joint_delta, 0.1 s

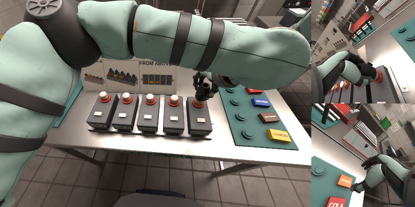R joints 100 78 -75 83 95 -77 70, 678 -371 115, 0 0 -100, 96 -26 0, 59, tips 13 3 105, 18 75 105, 4 75 105. L joints 127 17 -81 88 121 -125 163, 490 -113 123, 1 -1 -100, -92 -39 0, 31, tips 13 -16 104, 18 -60 105, 4 -59 105. Torso joints 130. Base. Head 5 37. Camera 226 5 404, 59 7 -81, 9 -100 -3

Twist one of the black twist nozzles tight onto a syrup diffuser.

R500500500500500500500501t500500500i500500500m500500500 L499502499504499501502485t502478494i499514496m500507498 B500500500
